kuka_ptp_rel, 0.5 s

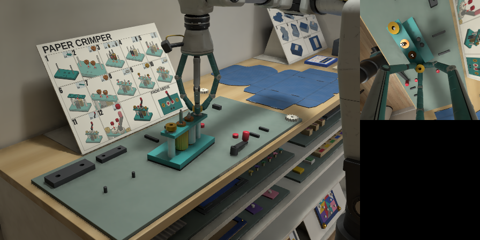R joints 93 29 -83 125 93 -98 147, 457 -10 112, 0 -3 -100, 64 -77 2, 20, tips 0 -17 198, 15 8 199, -13 8 198. Torso joints 306. Base. Camera -152 692 485, 63 -66 -40, -73 -69 -1

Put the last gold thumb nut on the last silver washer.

PTP_REL {A1 -0.10, A2 -0.02, A3 0.56, A4 0.30, A5 0.45, A6 -0.18, A7 -8.81}
GRIP(21.0)
SET_thumb({thumb_x 0.0, thumb_y -15.9, thumb_z 4.2})
SET_index({index_x 17.7, index_y 12.3, index_z 6.9})
SET_middle({middle_x -16.0, middle_y 16.1, middle_z 7.1})
